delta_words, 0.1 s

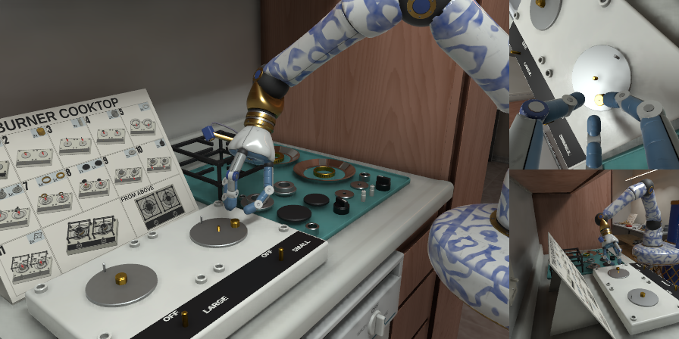R -39 379 799, -27 81 -52, 34 59 74, 27, tips 0 -22 147, 18 11 147, -19 11 146. Base. Camera 472, -1 36 93, 100 2 0

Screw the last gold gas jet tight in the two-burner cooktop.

R left 1 up 2 near 3 tipaway 7 ccw 13 tipleft 6 open 1t500501499i500500500m500500500
